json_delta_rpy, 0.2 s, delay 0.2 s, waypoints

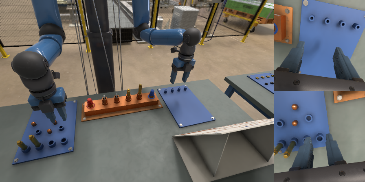R 529 -197 115, -1 1 -100, -1 100 1, 28. L 407 366 124, 1 0 -100, -1 100 0, 60. Base. Camera 912 -15 539, -72 22 -65, 25 97 5

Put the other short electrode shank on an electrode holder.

{"right": {"position": {"x": 28.7, "y": -97.5, "z": 3.7}, "rotation": {"roll": -0.4, "pitch": -0.5, "yaw": 0.0}}, "left": {"position": {"x": 0.1, "y": 0.1, "z": -0.1}, "rotation": {"roll": 0.1, "pitch": 0.4, "yaw": 0.1}}}
